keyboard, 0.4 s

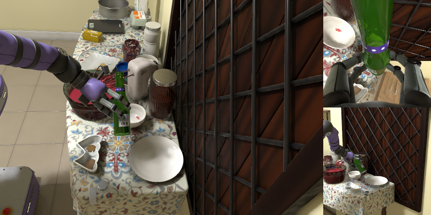R -72 591 574, 75 65 -11, 49 -66 -57, 44, tips 18 -31 146, 18 29 146, -18 30 146, -18 -31 146. Camera 769, 8 69 72, 99 -11 0

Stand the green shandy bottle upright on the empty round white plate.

> d46 f14 s25 i15 e9 l1 x15
